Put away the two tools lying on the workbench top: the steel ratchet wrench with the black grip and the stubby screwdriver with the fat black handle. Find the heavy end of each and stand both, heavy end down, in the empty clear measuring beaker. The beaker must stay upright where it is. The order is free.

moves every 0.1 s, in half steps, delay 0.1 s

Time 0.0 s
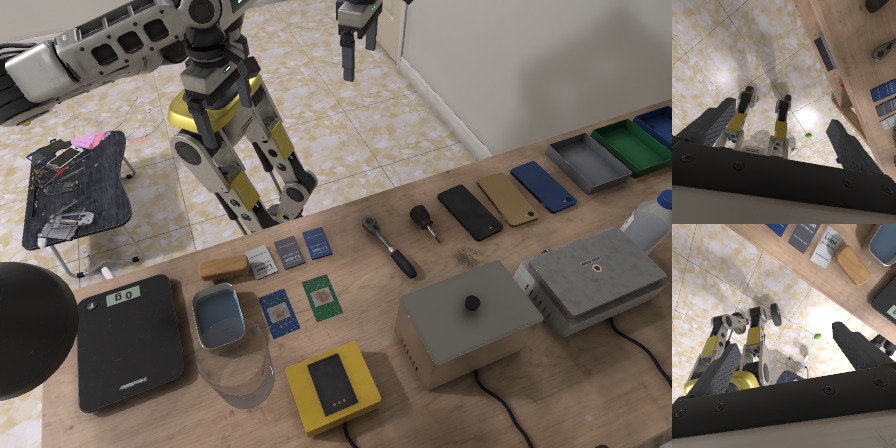C552 R448626407500600500461500408110e382589382 L508625452500600500461500408110e515572523

hold
R501500498
R507500494501502496500
R516498487503506493500
R525498475506512490500
R535500466508516486500
R543502457510520480500
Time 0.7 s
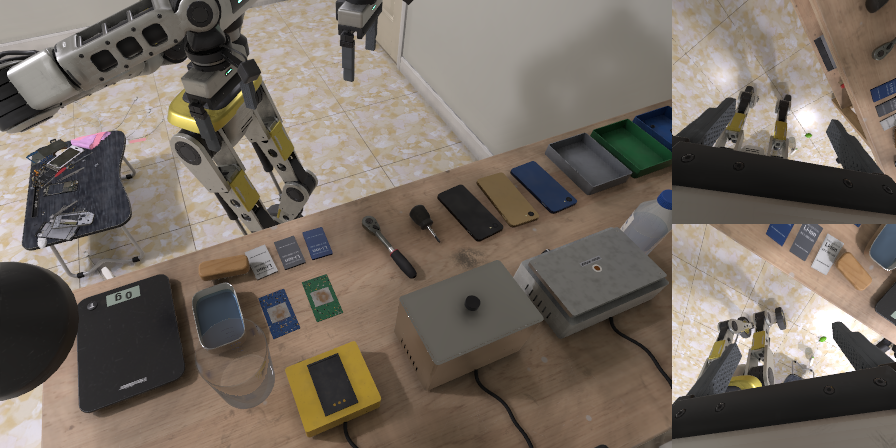C552 R451626404505600502456504410110e383592381 L508625452500600500461500408110e515572523

R551504447511524478500
R559510439514526480500
R565518433514528480500e527560487
R571528429516530481500e544582487
R579538430517532485500e558582489
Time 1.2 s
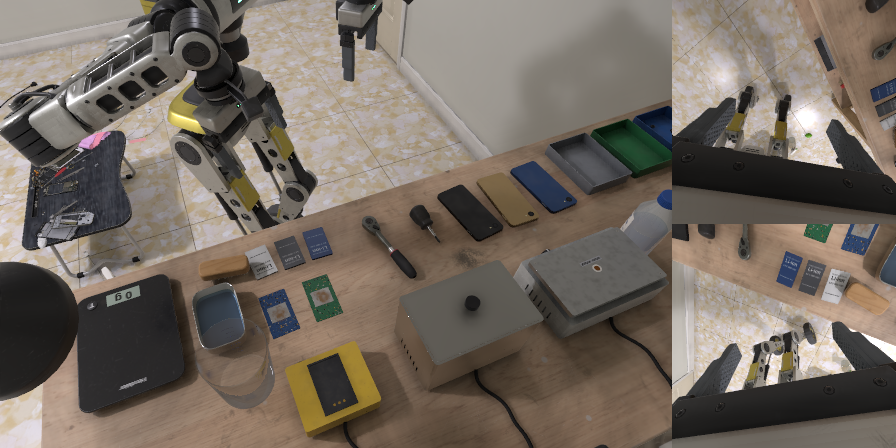C552 R467628388526596512439526425110e390612377 L508624452500600500461500408110e515571524

R584550434515532489500
R593560444514528493500
R598568455513526499500e591566504
R605574469509524504500
R609576485504520506500
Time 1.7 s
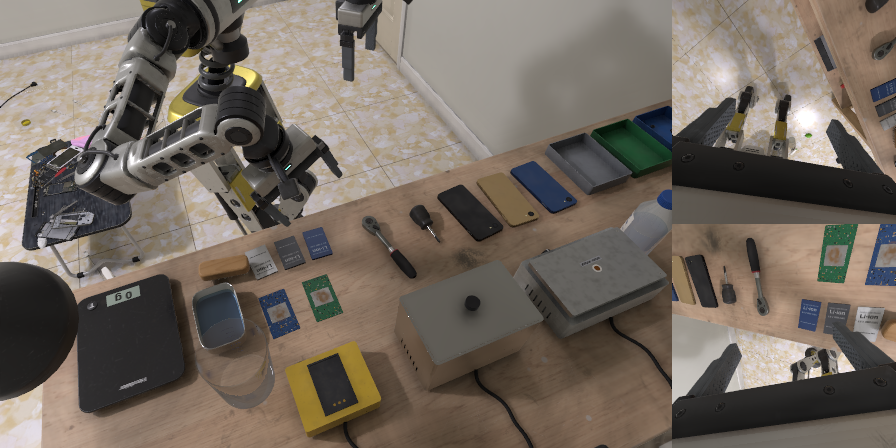C552 R490644373535592518424539449110e412629377 L508625452500600500461500408110e515572523

R610572500500516511500
R607566512495512513500
R603556522488508515500
R596544529483506515500e604504541
R588532533480504513500
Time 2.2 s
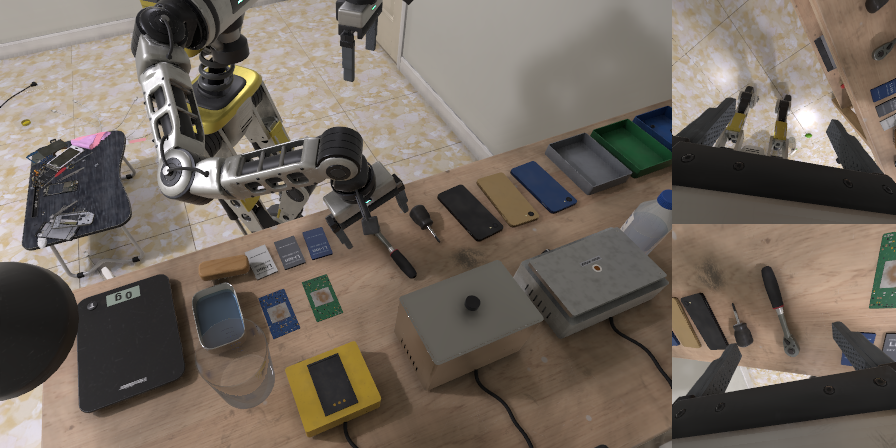C552 R516660374527595512415530457110e435633383 L508625452500600500461500408110e515572523

R580522532478502513500
R570510530474502511500
R561500526475500509500
R549494522476500507500
R540490518479500505500
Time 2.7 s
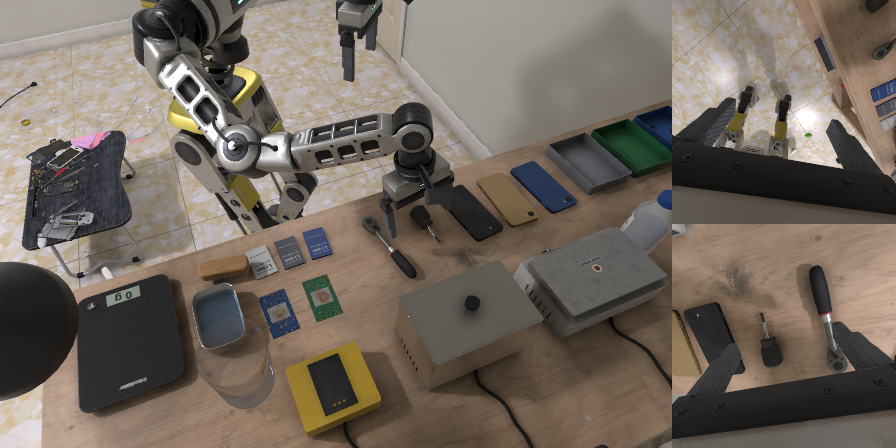C552 R536665382515599492411510455110e458629395 L508625452500600500461500408110e515572523

R531490514481500503500
R522490509486500503500
R513494505491500501500
hold
R502500501
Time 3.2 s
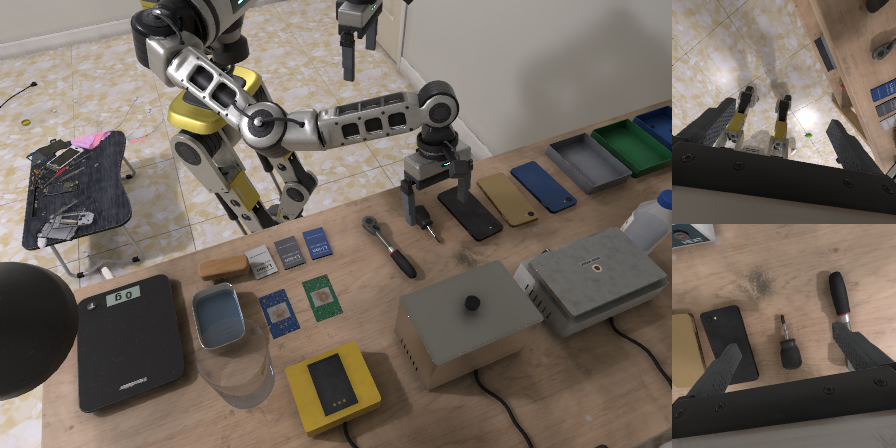C552 R543663385512597478411500454110e467625401 L508625452500600500461500408110e515572523

hold
hold
R501510498500500500481
R501524496500500500460
R504546491500500500460
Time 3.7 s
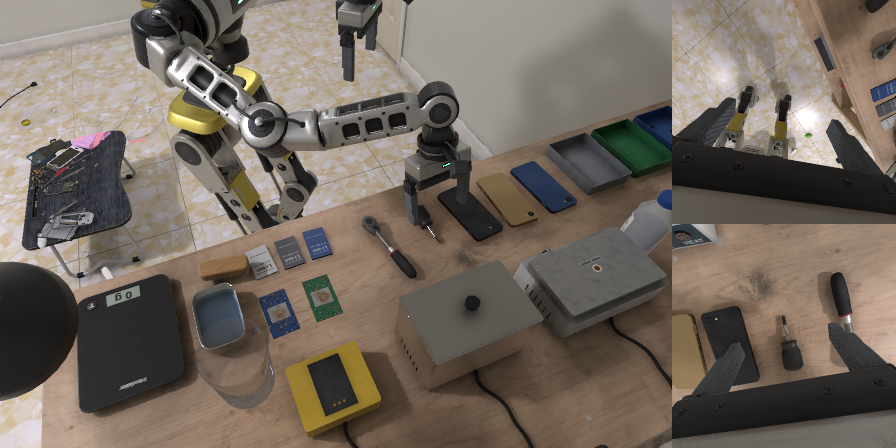C552 R544665385512597477411500454071e467626402 L508625452500600500461500408110e515572523

R506560485500500500460
R506562485500500500460
R507550488
R506538491
R504530495
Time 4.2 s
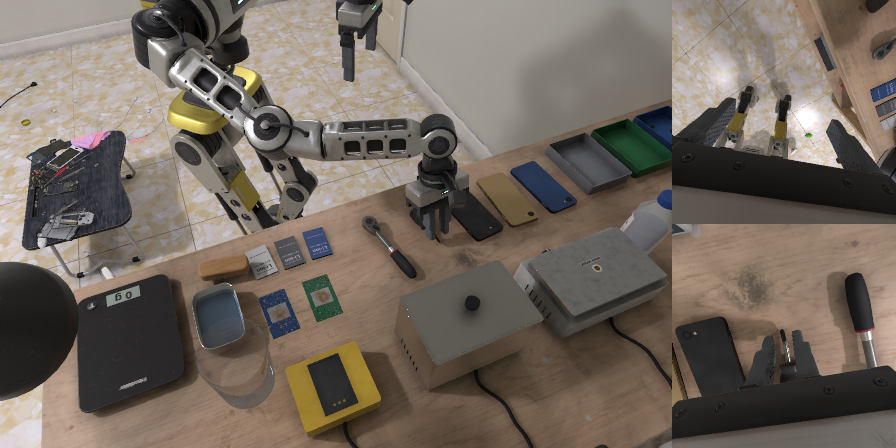C552 R545679382512597477411500454021e468629404 L508625452500600500461500408110e515572524

R503522497
R501512496
R501504498
hold
R500500500500500500479
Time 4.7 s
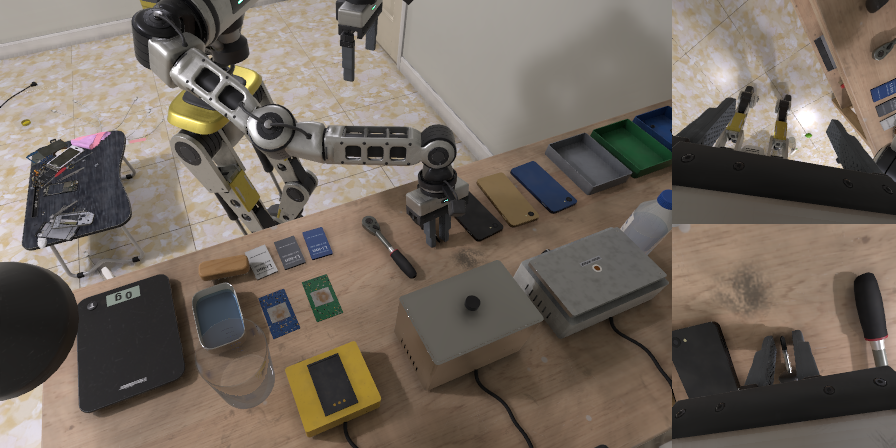C552 R546682381512597477411500454021e468630405 L508625452500600500461500408110e515572524

hold
hold
hold
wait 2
R499486502500500500509
R498468506e499496497
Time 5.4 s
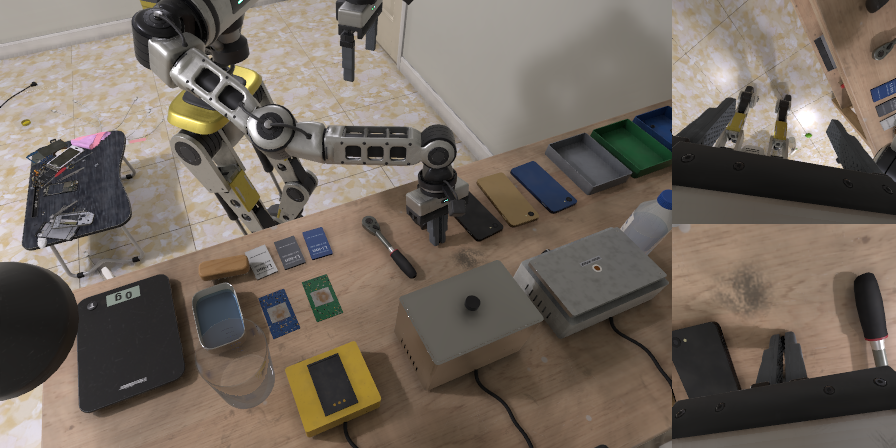C552 R546682381512597477411500454005e468630405 L508625452500600500461500408110e515572523

R494448510502500501509
R490440515504500501509
R487436523
R483442532503500503500
R480450539
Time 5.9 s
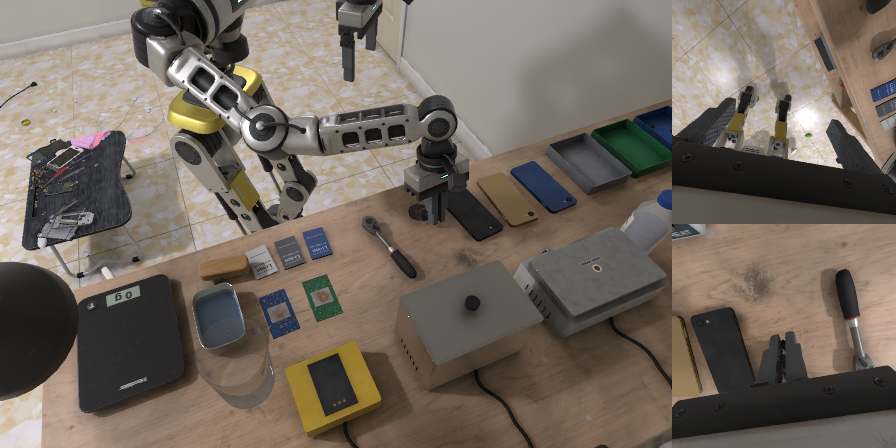C552 R543668385512597479411500454006e466627402 L508625452500600500461500408110e515571523

R479454541504500501509
R482454536504500501500e494484487
R487450527
R493454519
R496466511501500503500
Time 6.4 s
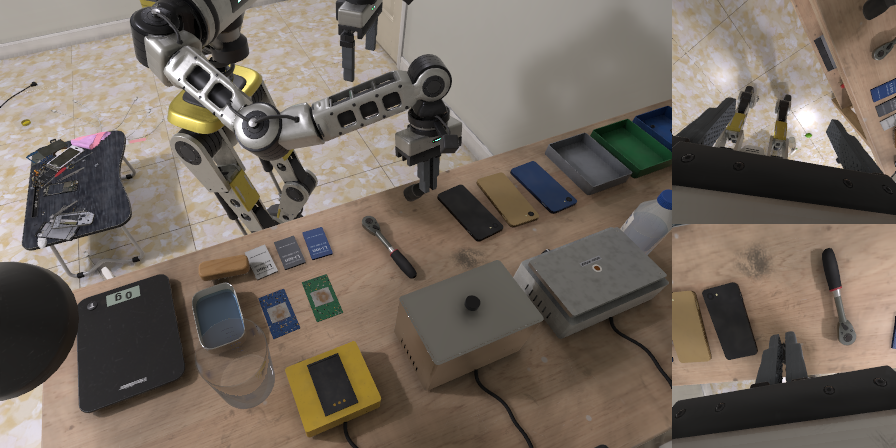C552 R539655394510598481411500454006e465624399 L508625452500600500461500408110e515571523

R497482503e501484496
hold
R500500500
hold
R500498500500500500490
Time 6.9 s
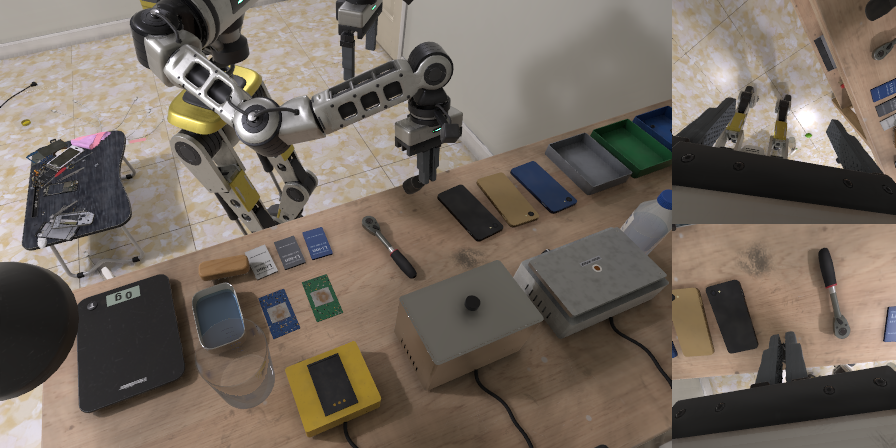C552 R538652395509598481411500454006e465621399 L508624452500600500461500408110e515572524

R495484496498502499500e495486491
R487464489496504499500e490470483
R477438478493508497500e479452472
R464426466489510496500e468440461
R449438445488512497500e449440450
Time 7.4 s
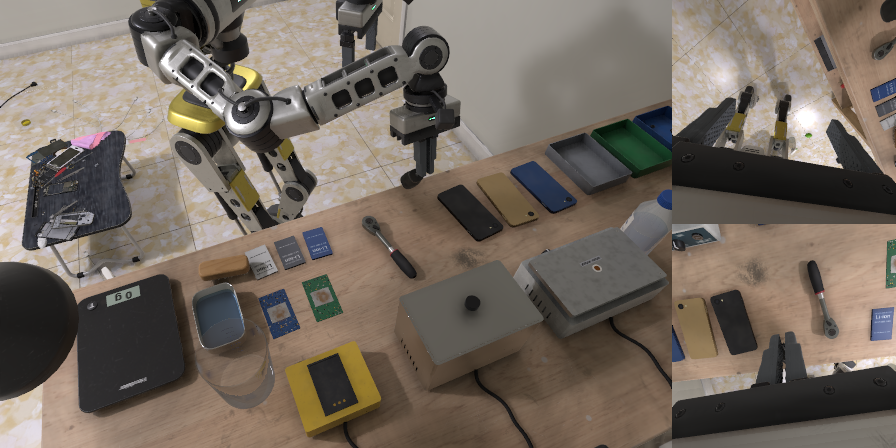C552 R534640391511596475409499459005e461612393 L508625452500600500461500408110e515571523

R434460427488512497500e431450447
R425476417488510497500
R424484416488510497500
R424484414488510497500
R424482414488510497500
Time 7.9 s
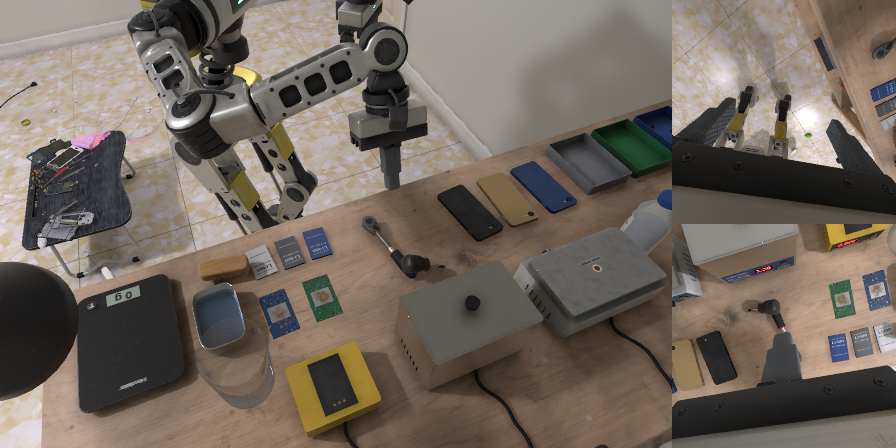C552 R517633372510593464406498467000e445605382 L508624452500600500461500408110e515572524

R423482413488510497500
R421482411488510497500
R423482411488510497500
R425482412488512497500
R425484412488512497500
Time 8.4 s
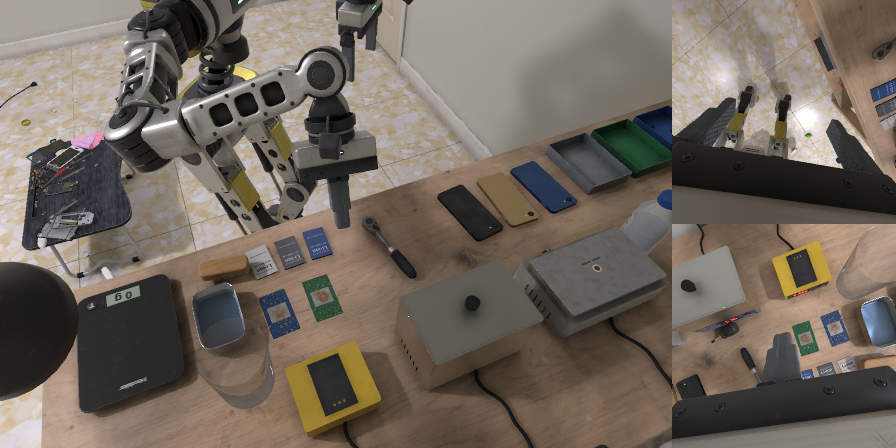C552 R496628348509588453403498476000e425605375 L508625452500600500461500408110e515572524

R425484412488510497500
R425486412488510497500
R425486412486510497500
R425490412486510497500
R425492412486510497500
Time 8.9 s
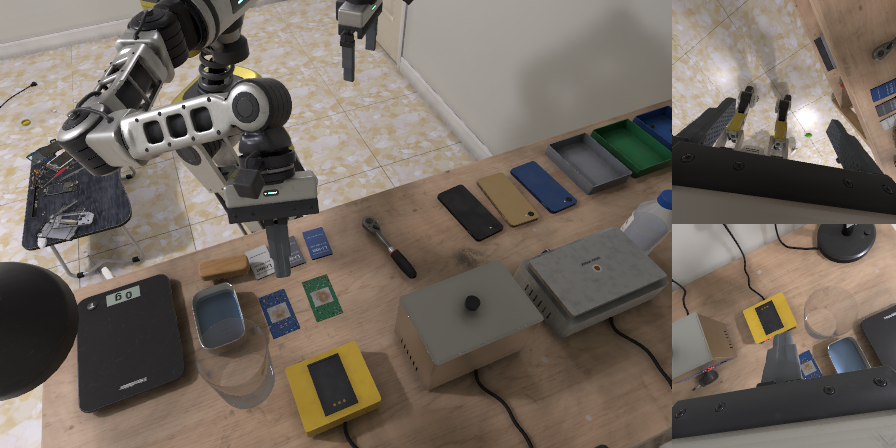C552 R476625325507582443401498486000e409605374 L508625452500600500461500408110e515572524

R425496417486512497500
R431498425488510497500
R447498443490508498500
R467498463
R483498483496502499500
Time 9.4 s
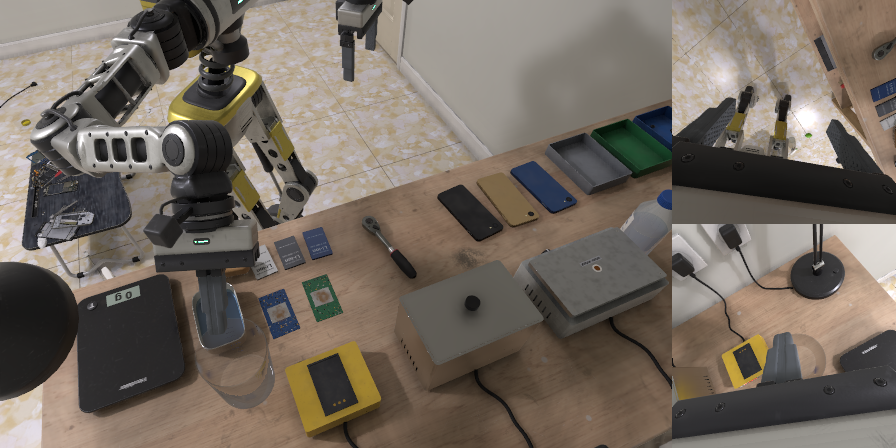C552 R459624306503576435400500495000e398606375 L508625452500600500461500408110e515572524

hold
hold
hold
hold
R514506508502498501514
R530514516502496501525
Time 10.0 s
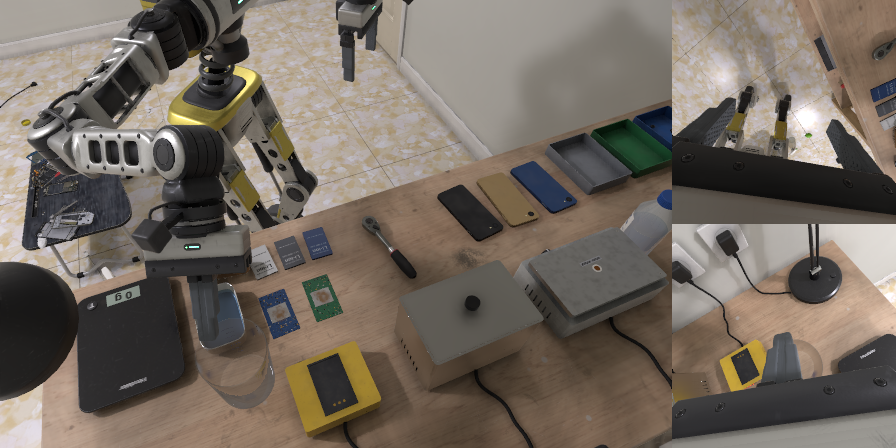C552 R458624305504575434400500495000e397606375 L508624452500600500461500408110e515572523

R553522530502492501500
R570528541502488501520
R582532548502488501500
R587532552502486501520
R588534554504486501500
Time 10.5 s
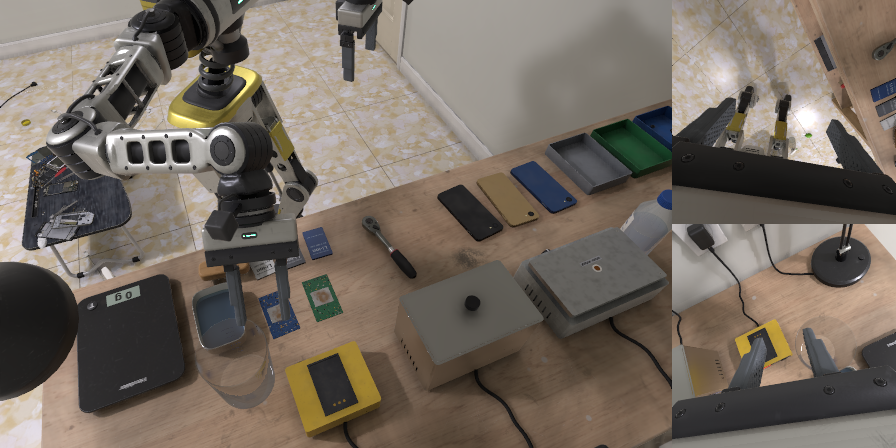C552 R477631315509576436401500485065e406608374 L508625452500600500461500408110e515572523

R586536554504486501520
R587536552502486501500
R587538552503486499514
R589542552504486500500
R587544552504486501508
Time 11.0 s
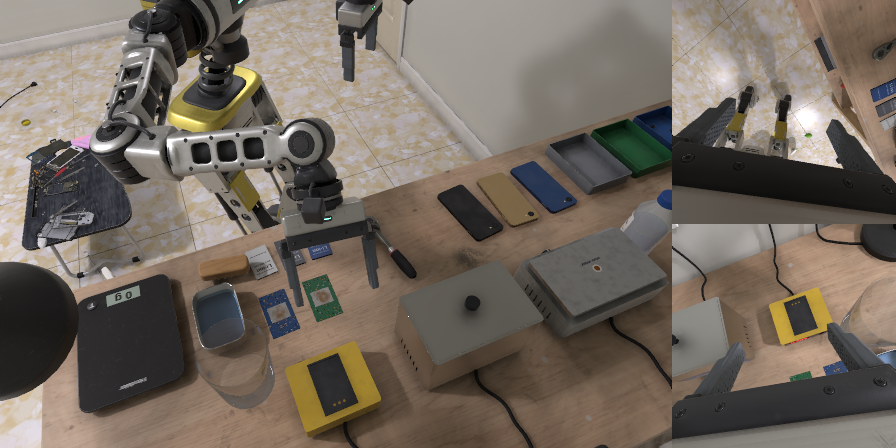C552 R498640328516578439404500474099e418610374 L508625452500600500461500408110e515572523

R583546550502486501500
R580548549502486501503
R578552548502486501500
R578554546503486499500
R577556545503486499500
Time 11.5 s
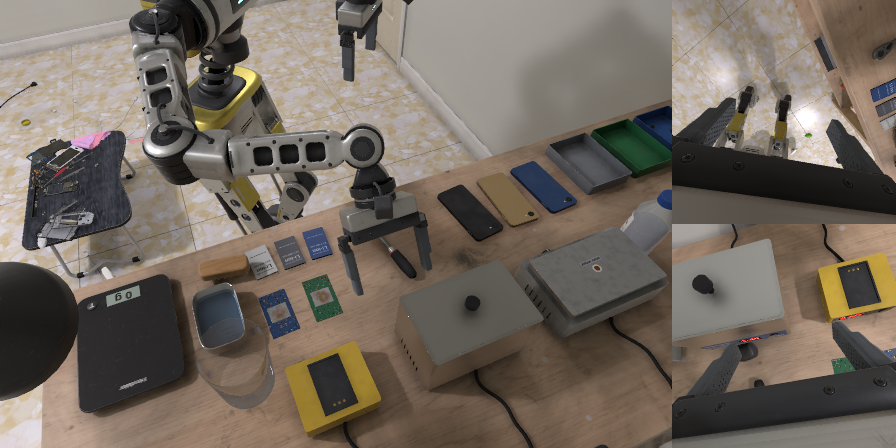C552 R522655343524580444408499460110e437616379 L508625452500600500461500408110e515572523

R576558547502486501500
R573556548502488501500
R568552544502490501500
R551538533502492501500
R533524520501494498500
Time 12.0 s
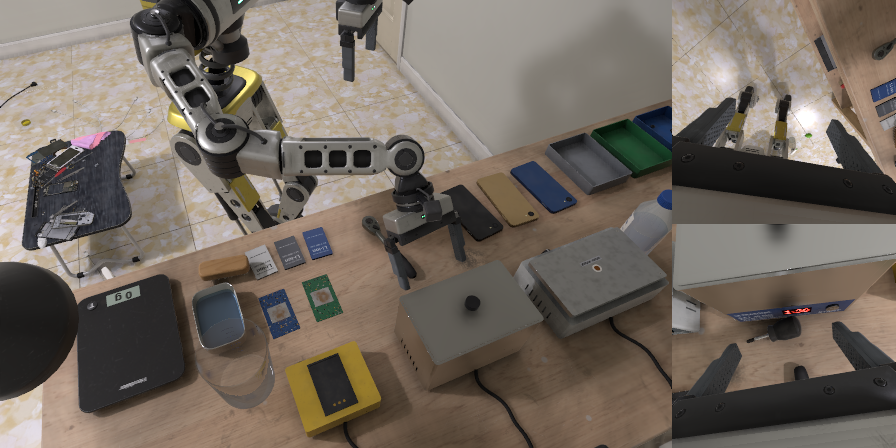C552 R539668353528581448412499452110e451621386 L508625452500600500461500408110e515572523

R516510508
hold
hold
hold
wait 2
R501506498
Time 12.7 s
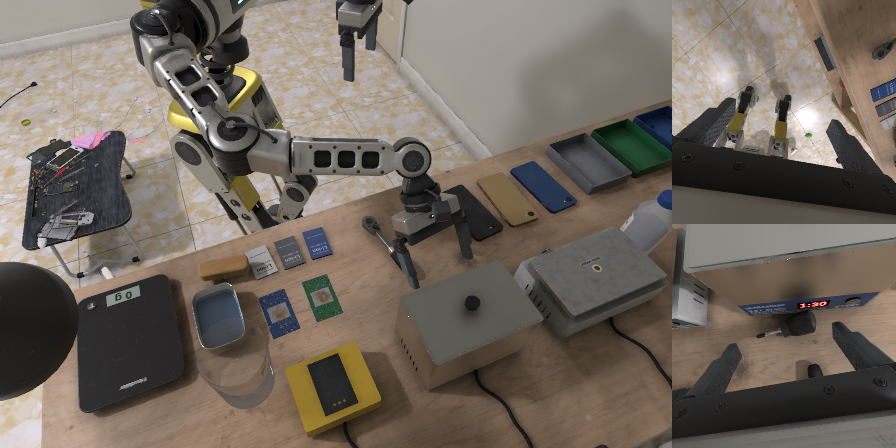C552 R542670355530581449413500450110e454622389 L508625452500600500461500408110e515572524

R504514495
R507526488
R511534483
R512534481
R511530483
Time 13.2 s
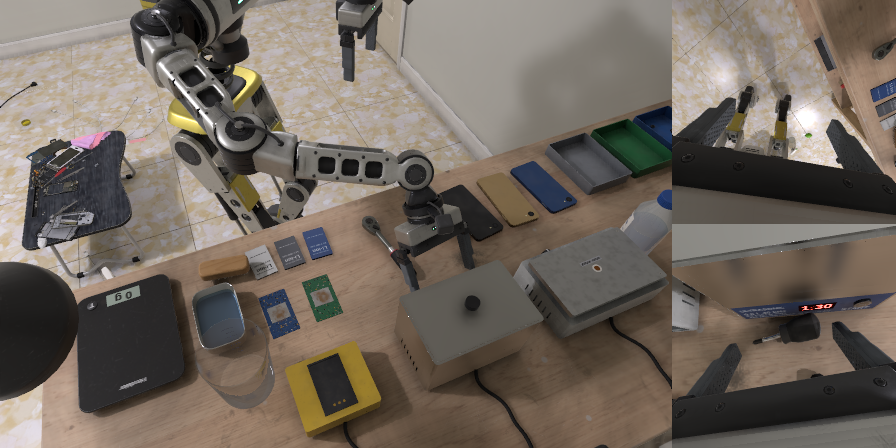C552 R544676352529581449413500450110e457624391 L508625452500600500461500408110e515572524

R508524486
R504518489
R503512493
R502508494
hold
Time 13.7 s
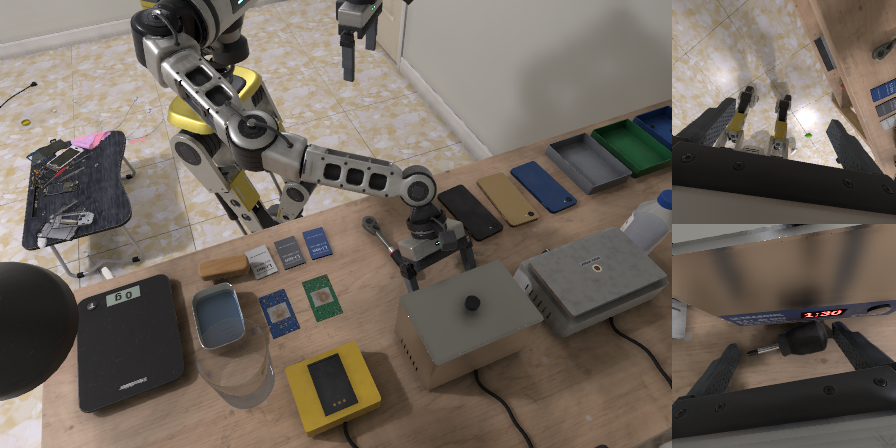C552 R546681349529581449413500450110e460626395 L508625452500600500461500408110e515572523

hold
hold
R500500500500500500497
hold
hold
R500500500500500500497
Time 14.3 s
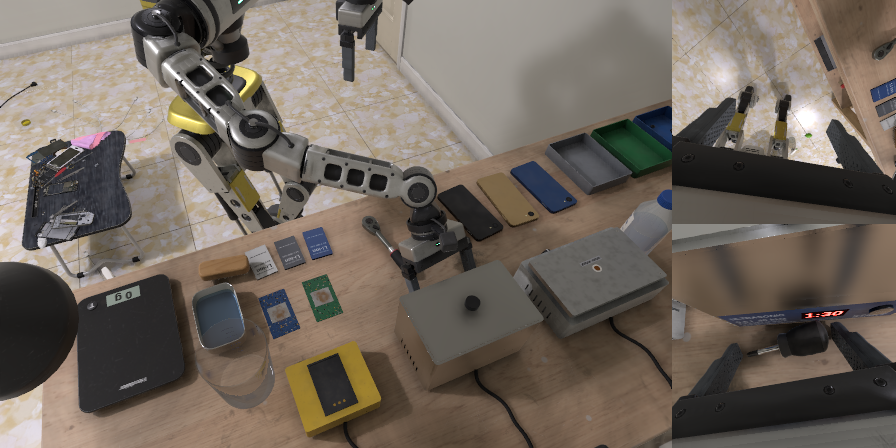C552 R546681349530581449413500450107e461626396 L508625452500600500461500408110e515572523

hold
R500500500500500500497
hold
R500500500500500500497
hold
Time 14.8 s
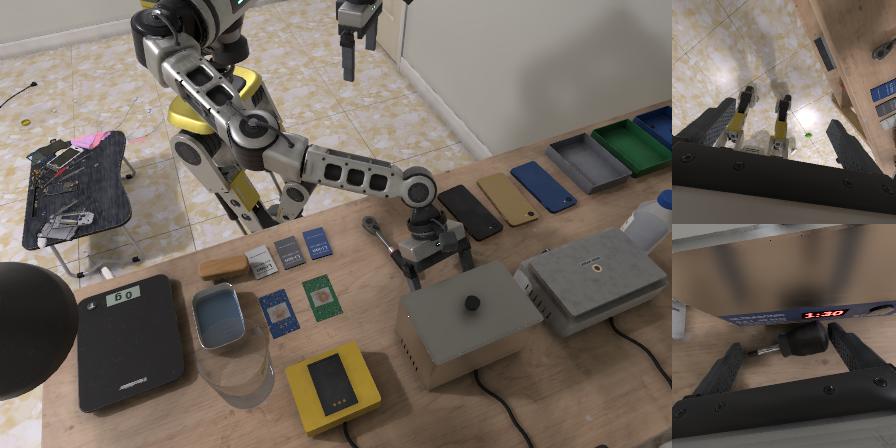C552 R546681349530581449413500450098e461626396 L508625452500600500461500408110e515572523

R500500500500500500497
hold
R500500500500500500497
hold
R500500500500500500497
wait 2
R499490502
R499478508500500500497
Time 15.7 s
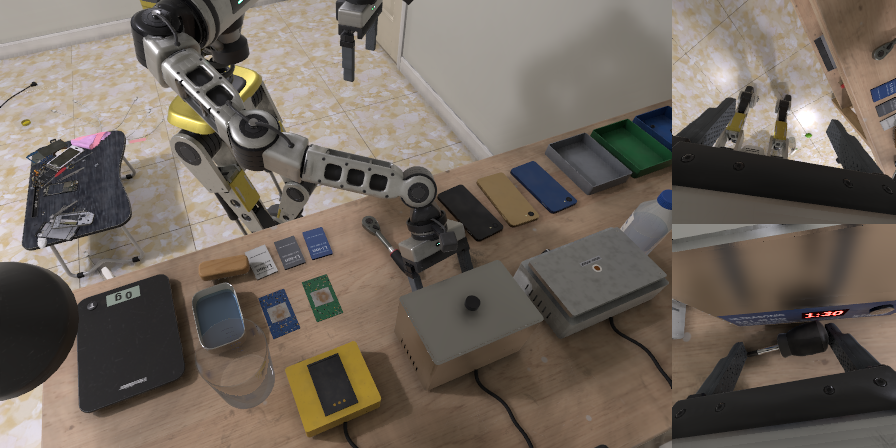C552 R546681349530581449413500450094e461626396 L508625452500600500461500408110e515572523

R496462516500502500500
R490454526500506500500
R485462537500520500500
R485480548500534500500
R486494557500542500500
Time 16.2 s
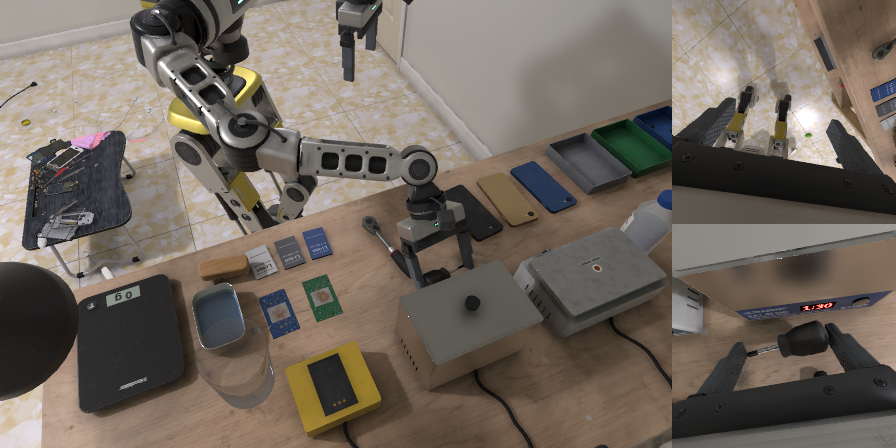C552 R543672356524581446409500459094e459622393 L508625452500600500461500408110e515572523

R483498558499546502500
R480500561499548502500
R479500563500548500500
R479500563500548500500
R478502562502548501500
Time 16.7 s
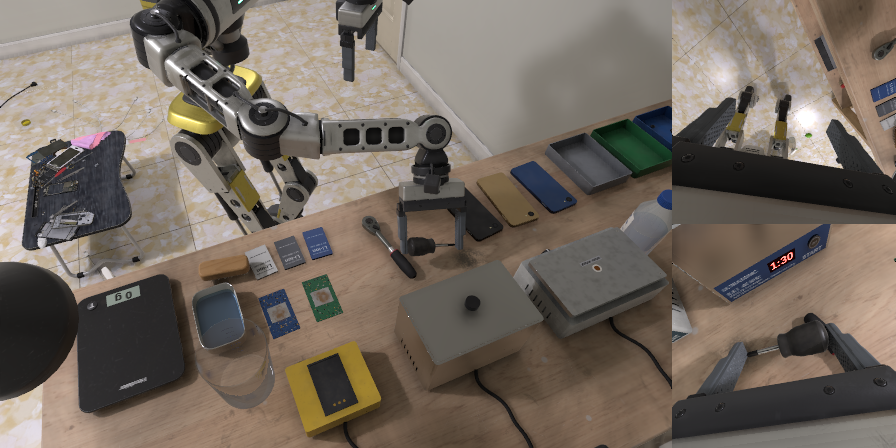C552 R539672370502581441400500496094e466623400 L508625452500600500461500408110e515572523

R478502567502548501500e534494544
R480504567500546500500
R483510560500536500500
R484522552500524500500
R488532541500514500500
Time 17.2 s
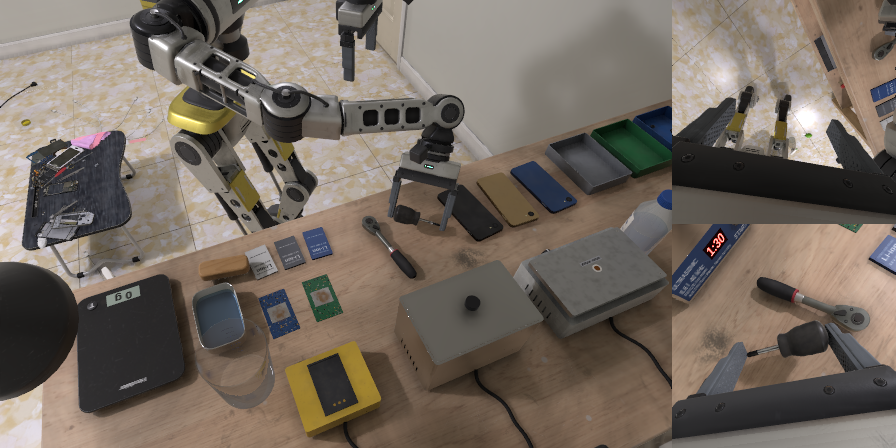C552 R534673387479581445407500537094e474623411 L508625452500600500461500408110e515572523

R494536532
R495532517
R498522506
R500510500
hold
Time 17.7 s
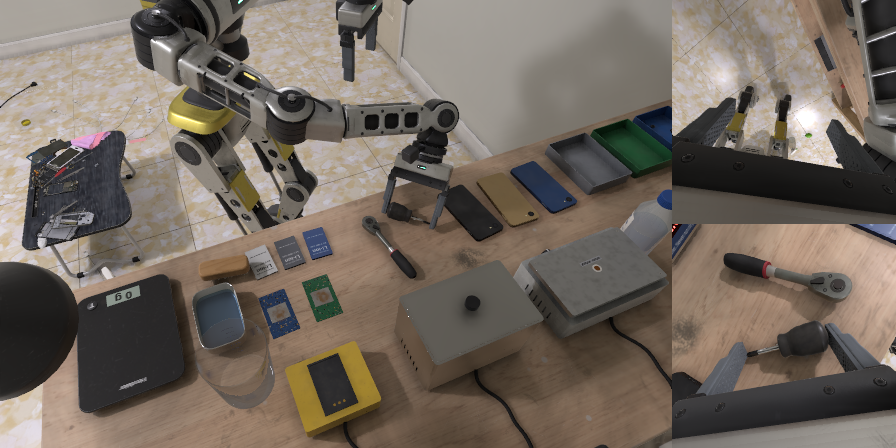C552 R532681394475581447410500543094e475627414 L508625452500600500461500408110e515572523

hold
R500500500500500500516
hold
hold
hold
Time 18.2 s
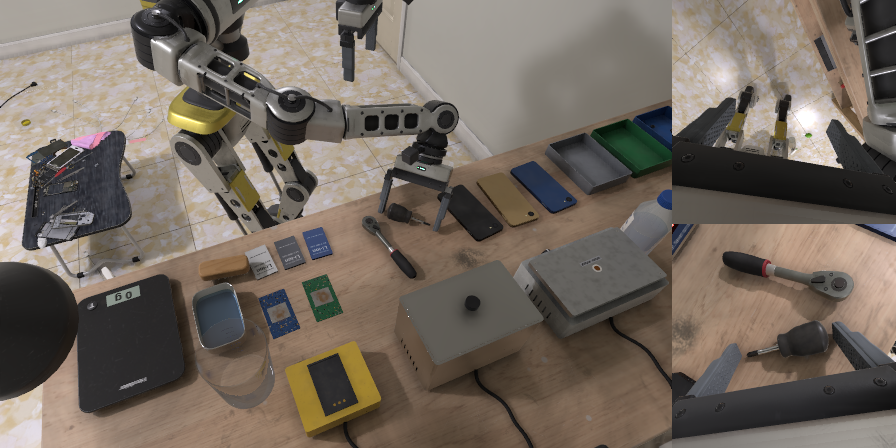C552 R532681394475581447410500543110e475627414 L508625452500600500461500408110e515572523

R500498500
R500488500
R500474500
R503458499502496501500
R503448497504490501484e499462480
R506460496511476504500
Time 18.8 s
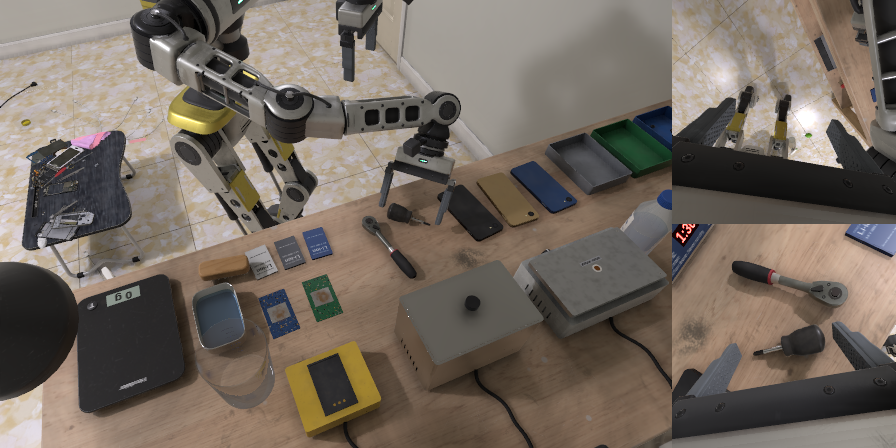C552 R532673394477581447408499539094e474622411 L508624452500600500461500408110e515572523

R510478497519460507484
R512494496522450509500
R515496495522444509484
R515498495524444510500
R517498496525444508487
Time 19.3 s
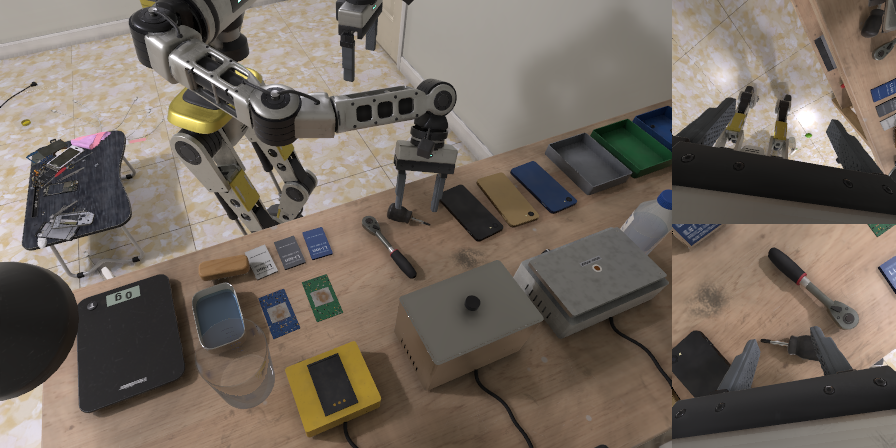C552 R535670393491589455401489499062e470619404 L508625452500600500461500408110e515571524

R515498495525444508500
R512496496524444510493
R512494496524444510500
R512494496525444508500
R510494496525444508500
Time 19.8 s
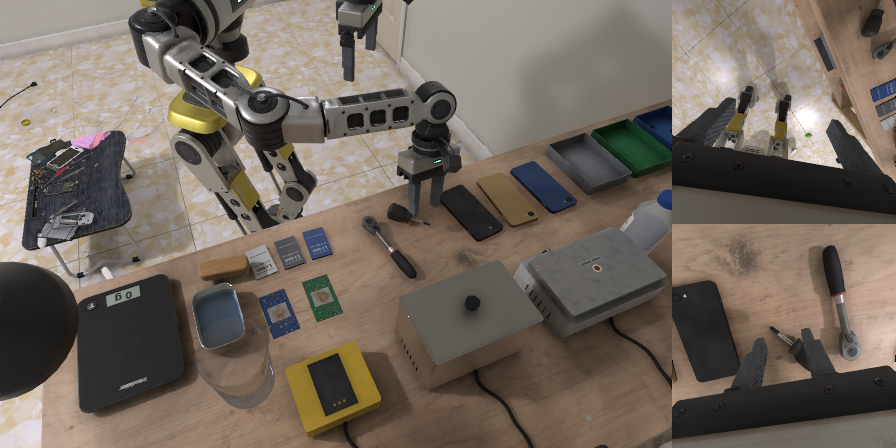C552 R539669392502597475416488447042e466617399 L508625452500600500461500408110e515571524

R510494497524444510500
R509492499522444509500
R506492500520450508503
R504494500515462506500
R502498501509476504495
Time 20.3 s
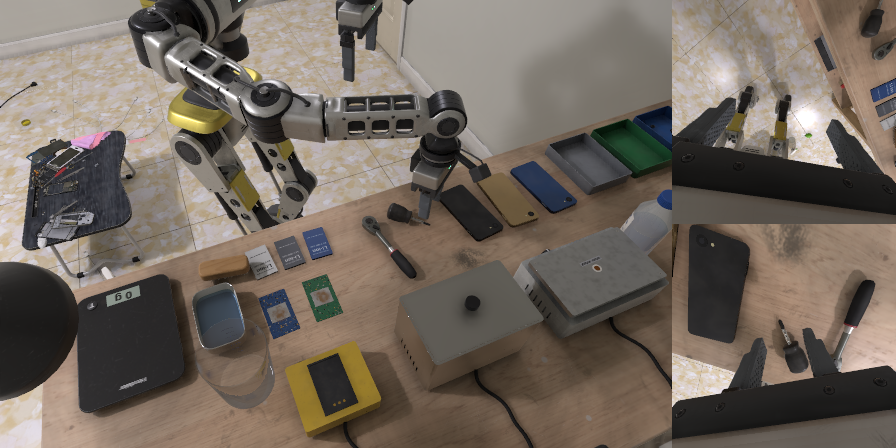C552 R541667391501600497451498413045e468615401 L508625452500600500461500408110e515571524

R502500501506488502500
hold
hold
hold
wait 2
R500508500500500500496
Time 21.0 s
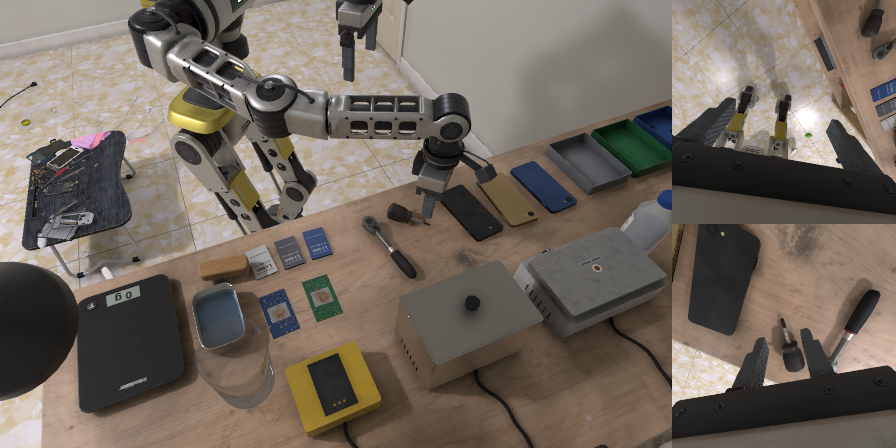C552 R541667391500600500458500409040e470614403 L508625452500600500461500408110e515571523

R500518500500498500485
R502532501500496500500
R501542503500494500496
R502544501500494500500
R501540498
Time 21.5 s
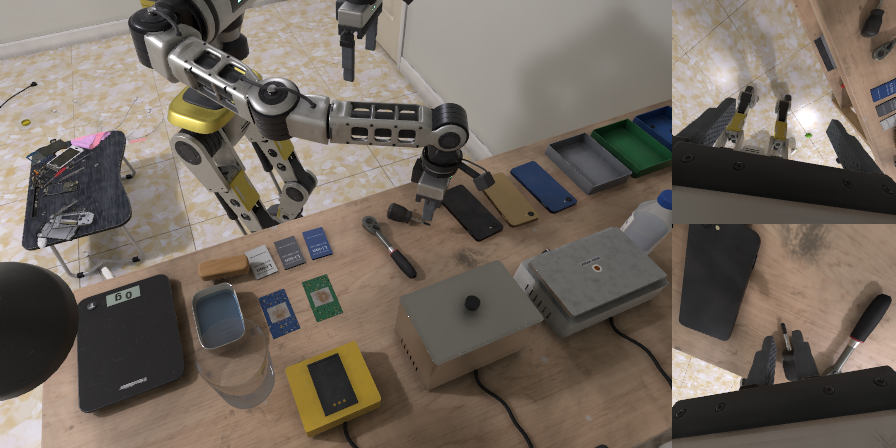C552 R542675392500600500461500408021e471617405 L508625452500600500461500408110e515571523

R500534500
R500530500
R500522500
R500514500
R502504501
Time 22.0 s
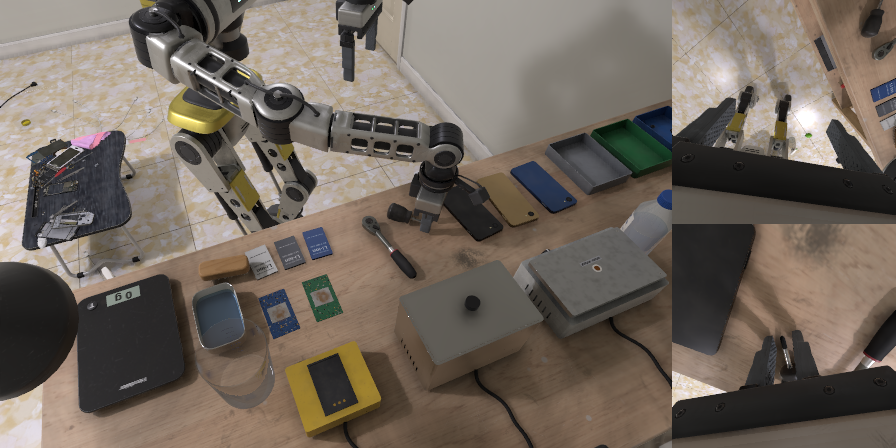C552 R542682392500600500462500408021e472620407 L508625452500600500461500408110e515571524

hold
hold
R500500500500500500479
hold
hold
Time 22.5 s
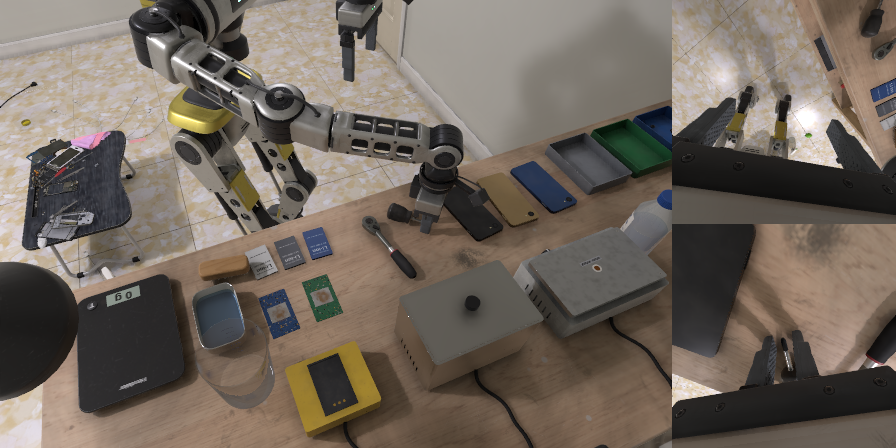C552 R542683392500600500462500408009e472620407 L508625452500600500461500408110e515571524

hold
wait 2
R497484501500500500509
R495466502
R490448503500500500509
R484440507500500500509
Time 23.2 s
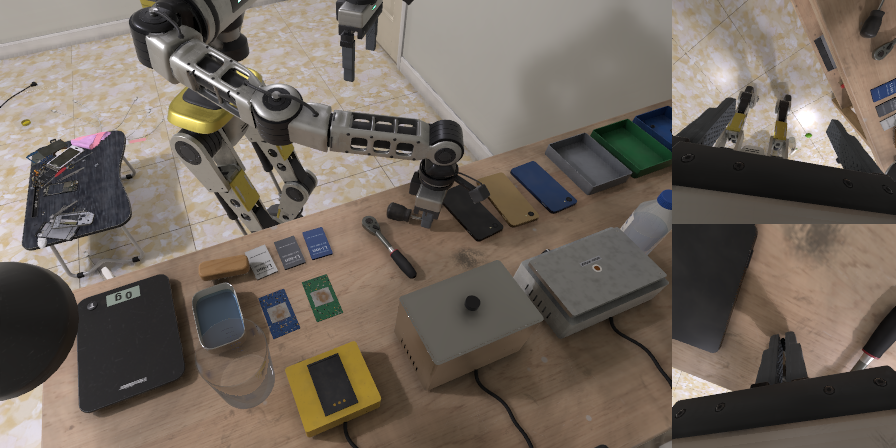C552 R541679392500600500462500408006e471619405 L508625452500600500461500408110e515571524

R474440511
R464444514
R457450517
R456454519e463496464
R464450516
